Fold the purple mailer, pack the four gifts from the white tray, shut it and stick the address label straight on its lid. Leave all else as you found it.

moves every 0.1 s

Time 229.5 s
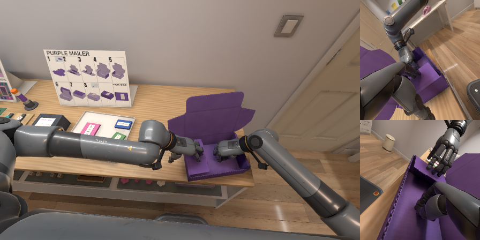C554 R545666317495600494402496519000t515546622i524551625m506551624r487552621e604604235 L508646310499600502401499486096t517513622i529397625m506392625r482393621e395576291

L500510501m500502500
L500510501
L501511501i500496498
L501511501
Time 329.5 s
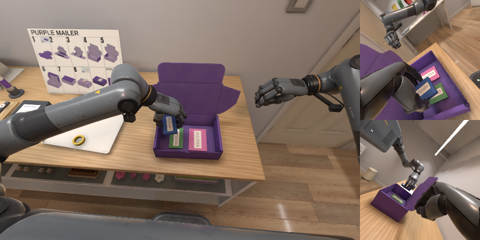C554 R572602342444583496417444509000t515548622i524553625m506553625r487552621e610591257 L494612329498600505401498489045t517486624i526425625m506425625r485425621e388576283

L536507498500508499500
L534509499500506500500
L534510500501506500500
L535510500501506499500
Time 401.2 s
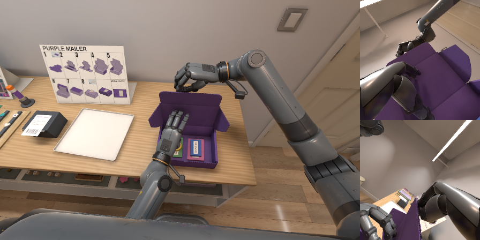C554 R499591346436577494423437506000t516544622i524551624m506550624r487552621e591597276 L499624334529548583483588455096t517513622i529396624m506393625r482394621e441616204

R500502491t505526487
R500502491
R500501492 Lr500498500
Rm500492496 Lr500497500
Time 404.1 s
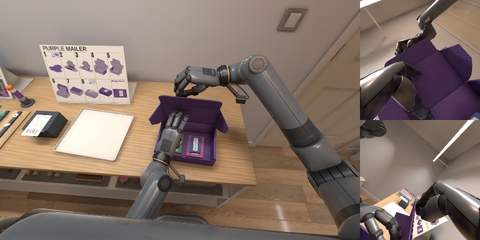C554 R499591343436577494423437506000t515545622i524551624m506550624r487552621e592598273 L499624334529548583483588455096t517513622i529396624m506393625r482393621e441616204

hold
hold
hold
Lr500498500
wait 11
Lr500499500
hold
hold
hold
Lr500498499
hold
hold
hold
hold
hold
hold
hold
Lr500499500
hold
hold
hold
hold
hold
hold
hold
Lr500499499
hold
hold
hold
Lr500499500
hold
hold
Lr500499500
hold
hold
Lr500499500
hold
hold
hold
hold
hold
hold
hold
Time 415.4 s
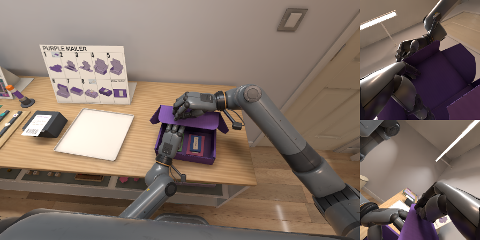C554 R498606331436577494423436506000t515545622i524552625m506552625r487550621e595605261 L500628335532530590489595472096t517513622i529396624m506393625r482393621e427620219

Rt503506498i499493497
Rt503506498
Rt503507498i499492497m500495498r500499499
Rt503506498
Rt503504499i499494498m500496498
hold
Rt502501500i500495498m500497498r500501501
Rt502502499m500496498
Rt502503499i499494498
Rt503506498i499492497m500495498r500499500
Rt503507498r500499499
hold
Rt502501500i500495498m500497498
Rr500501500
Rt502502499m500496498
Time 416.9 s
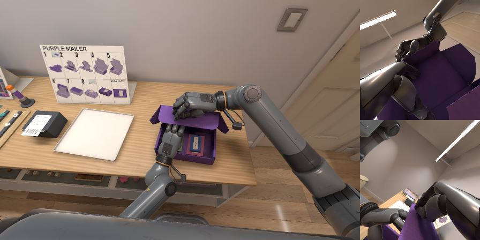C554 R498606331436577494423436506000t515546622i524553625m506553625r487551620e595605261 L500628335532530590489595472096t517513622i529396624m506393625r482393621e427620219

Rt503504499i499493498
Rt503505498i499492497m500495498
Rt503506498
hold
R501498501t503508497i499491496m500495497
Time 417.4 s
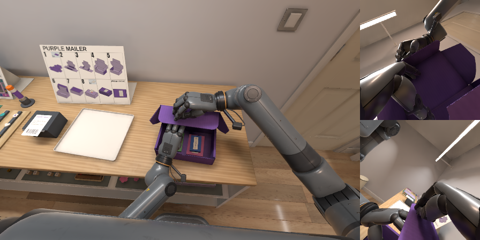C554 R498606331436577494423436506000t515546622i524552625m506553625r487551620e595605261 L500628335532530590489595472096t517513622i529396624m506393625r482393621e427620219

R502492502t503509496m500494497
R503487503t503510496i499490496r500499500
R503486504t503511496i499489496
R505485507t504512496m500493497 L500499499
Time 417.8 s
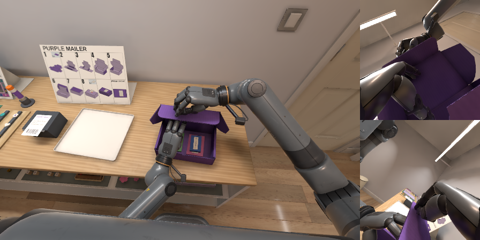C554 R499601332436577494423437506000t515546622i524552625m506553625r487550620e595603262 L500628335532530590489595472096t517513622i529396624m506393625r482393621e427620219

R507483511t504513495i499488495r500499500 L499497498
R508482513t504511496i499490496m500494497 L499497497
R508481514t503509496i499491496 L499497497
R512482511t504514493i499485494m500490496r500499499 L499495496
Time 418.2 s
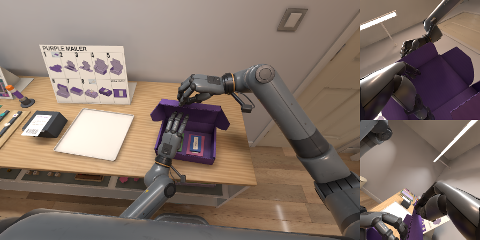C554 R502594337436577494423437506000t515546622i524552625m506552625r487549620e595600267 L499627334532530590489595472096t517513622i529396624m506393625r482393621e427619218

R518485507t503508496i499491496m500495497r500501500 L497493495
R522486504t504512496i499490496m500494497r500501500 L496492494
R524486503t504514494i499490495m500494496r500500501 L496491494e494497494
R518489503t504517493i499488494m500493496r500499500 L497494496
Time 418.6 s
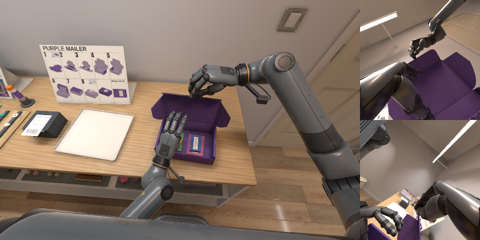C554 R512587339436577494423437506000t515546622i524551625m506552625r487550620e598597268 L498623332532530590489595472096t517513622i529396624m506393625r482393621e426618215

R508495502t504515494i499488495 L499497498
Rt505518492i499486494m500492496r500499499
hold
Rt505516492i499487494
Rt505517492
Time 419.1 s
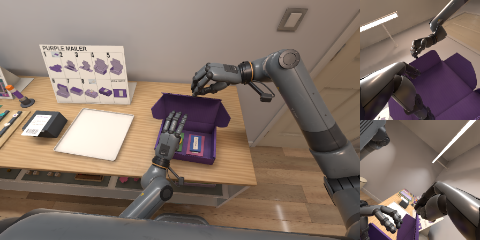C554 R513586340436577494423437506000t515547621i524551625m506552625r487548619e599597267 L498623331532530590489595472096t517513622i529396624m506393625r482393621e425618214

Rt505518491i499486493
Rt505521490i499484493m500491495
Rt506522489i499483492m500490495r500499500
Rt506523488
Rt506522489
hold
hold
Rt506521489
Ri499484492
hold
Ri499483492
Rt506523488m500489494
hold
Rt506521489m500490494
Ri499484492
Ri499483492
Rt506523487i499482491m500489494
Rt506524487
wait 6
R511495502498501501500t506523488i499483492e506495499 L490496499496503498500t500491502i500503501m500503500r500503500
R522491504495502502500t505511494i499493496m500498497r499508501 L481493498493507496500t500485502i499508501m500509500r501508500
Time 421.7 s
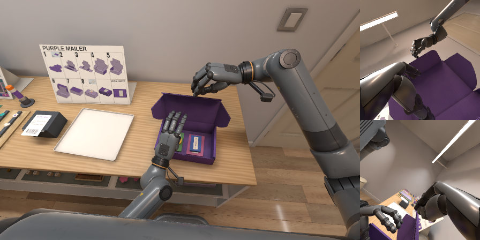C554 R515585340436577493423436507000t514548621i524551624m506553625r487547619e600596267 L496622331534532588490595470096t517511622i529396624m506393625r482394621e424617214

R525488504494502502500t503486502i501512501m500512500r498518502 L478491497491508496500t500483502i499511501m500512500r501512500
R524489504494502502500t501472503i502522501m500523500r498528502 L478491497491508496500t500487500i499509499m500512500r501512500
R524489505494502503500t500470503i502523500m500519500r498520501 L477492497491508496500t500489500m500512500r501512500
R524491505494502503500t500478501i502517499m500515499 L478492498492508496500t500494500i500505499m500512500r501512500
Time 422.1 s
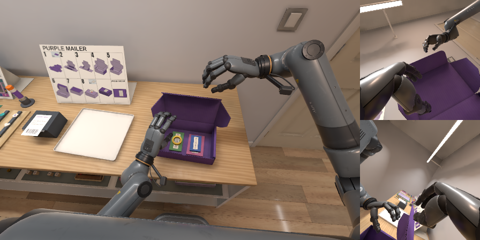C554 R525580342433573489426434515029t516526624i526570625m506572625r485573622e603594266 L487619331547541579491591459067t517492624i528409625m506409625r483409621e414612211

R523498503492502503500r499506499 L479494500491509495500t500493500i499510500m500512500r501512500
R521506501491503503500i500503500m500504500 L480497503490509495500i500501500m500499500r500503500
R520509499490503504500 L481498504490509495500t501485498i500505500m500500499r500501500
R520510499490503504500 L482498504490510495500t500499500m500504500r500503500
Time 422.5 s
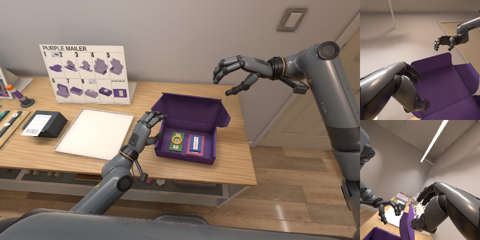C554 R535581342429568483430433526047t516515623i526578625m506579624r485579621e605594262 L478617332560547565491584447052t517483624i527415625m506415625r484417621e401606214

R521510499490504504500 L482499504490510495500t500502500m500505500
R520511499489504504500 L482499505490509495500i500505500m500505501
R520510500489504505500 L482499504490509495500t500493499m500501500
R520510499490503505500e505499491 L482498504490510495500t500501500i500502500m500501500
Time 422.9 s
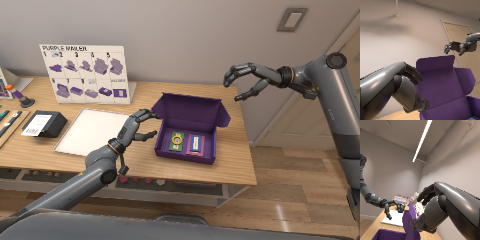C554 R543586342423560477437434541047t516515623i526578625m506579624r485579621e606596258 L471617334572551548489576436046t517483623i526421625m506421625r485421621e384592227

R520510499490503504500 L481498505489510495500
R520510500490503504500 L482498506489509494500
R515512501489504504500 L485499508490509494500
R509514502488504505500 L488499511490510495500
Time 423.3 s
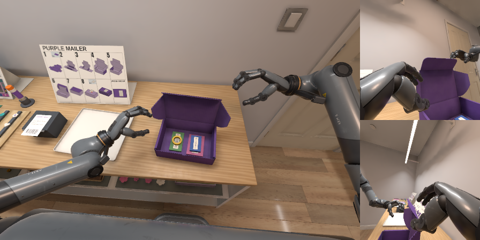C554 R551590342418551473443437554047t516515623i526578625m506579624r485579621e607596254 L464617337581550529485567427047t517485624i526421625m506421625r485421621e374574243

R506515502488504505500 L489499513490510495500
R506515503488504505500 L489499513489510495500
R506515503488504505500 L490500513489510495500
R506515503488504505500 L490499512489509495500
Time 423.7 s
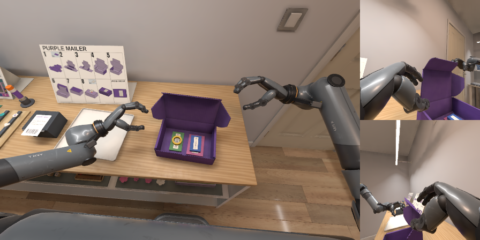C554 R554596343413539470452444568047t516515623i526578625m506579624r485579621e606598252 L460617342588547509478556420047t517485624i526421625m506421625r485421621e373566255

R506515502488505504500 L490499512490509495500
R506515502488505504500 L490499513490510494500
R506515502488504505500 L491499513489510494500
R506515502489504505500 L492500513489510495500
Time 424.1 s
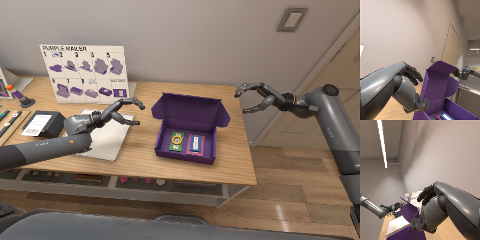C554 R556603344409527470460455580047t516515623i526578625m506579624r485579621e606599250 L456617348591540489470546416047t517485624i526421625m506421625r485421621e375566264

R502516502489504505500 L498500515489510495500
R498516502489504505500 L505499518489510494500
R496516503489504505500 L508499520488510494500
R496517503488504504500 L509499521488511495500
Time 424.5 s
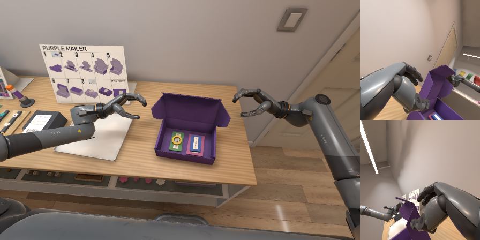C554 R556609345405515472468466588047t516515623i526578625m506579624r485579621e604602248 L457618355591529469460534415047t517485624i526421625m506421625r485421621e381570275

R496517502488504504500e499502495 L509499521489511495500
R495516502489504505500 L511499520489510494500
R491513503490504504500 L521497517490509495500
R487509503492503503500 L529495513491508496500
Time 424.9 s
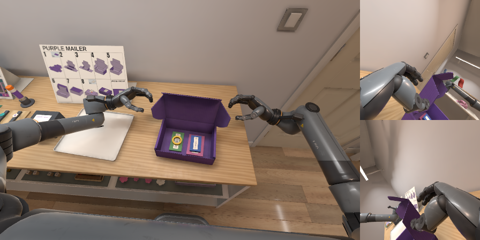C554 R554616346403504476475480595047t516515623i526578625m506579624r485579621e603603246 L464618363586515452449524417047t517485624i526421625m506421625r485421621e392576288

R491504501495502502500 L522496508495505498500
hold
hold
hold
